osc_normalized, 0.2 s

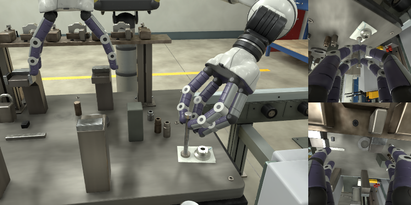R 720 -207 332, 0 0 -100, -7 100 0, 202, tips 29 -117 235, 29 116 235, -29 116 235, -29 -116 235. L 931 124 206, 26 -63 -73, 92 39 0, 0, tips 30 14 234, 29 -9 234, -29 -18 235, -29 16 235. Camera 1518 -96 572, -88 15 -44, 17 99 0

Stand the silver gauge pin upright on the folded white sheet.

[0.000, 0.000, 0.000, 0.000, 0.000, 0.000, -1.00, 0.000, 0.000, 0.000, 0.000, 0.000, 0.000, 0.000, 0.000, 0.000, 0.000, 0.000, 0.000, 0.001, -0.001, -0.008, 0.000, 0.000, 0.000, 1.00, 0.000, 0.000, 0.000, 0.000, 0.000, 0.000, 0.000, 0.000, 0.000, 0.000, 0.000, 0.000]
